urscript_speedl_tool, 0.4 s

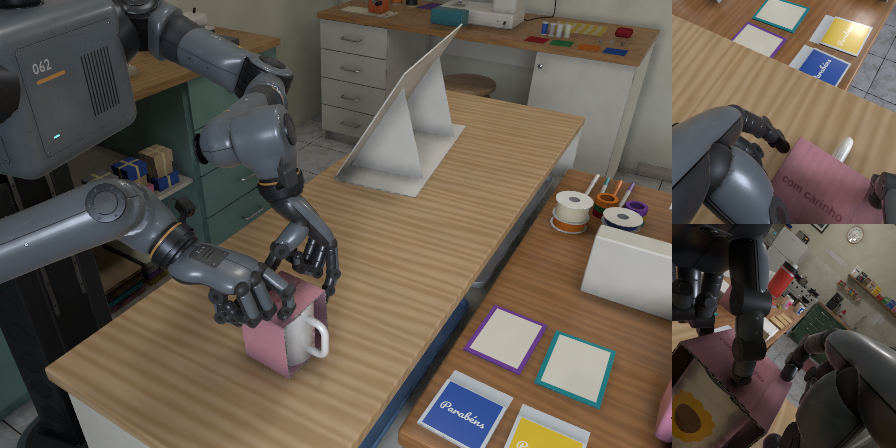R -104 522 568, 32 94 -14, 87 -34 -34, 33, tips 17 12 112, 27 81 113, 6 44 75, -13 40 67. L -60 522 642, -30 84 -45, -81 -48 -34, 49, tips 17 -2 123, 28 -92 124, 6 -44 75, -13 -40 67. Camera 616, 0 54 84, 100 0 0

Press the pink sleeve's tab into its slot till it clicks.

speedl(in_tool([-0.098, -0.032, -0.115, 0.00, 0.00, 0.00]), a=5) # right
rq_move(113) # right
set_thumb([-0.002, -0.020, 0.015]) # right
set_index([0.000, 0.014, 0.011]) # right
set_middle([0.000, 0.000, 0.000]) # right
set_ring([0.000, 0.000, 0.000]) # right
speedl(in_tool([-0.051, -0.025, -0.185, -0.02, -0.04, 0.15]), a=5) # left
rq_move(110) # left
set_thumb([0.000, 0.002, 0.001]) # left
set_index([0.000, 0.000, 0.000]) # left
set_middle([0.000, 0.000, 0.000]) # left
set_ring([0.000, 0.000, 0.000]) # left
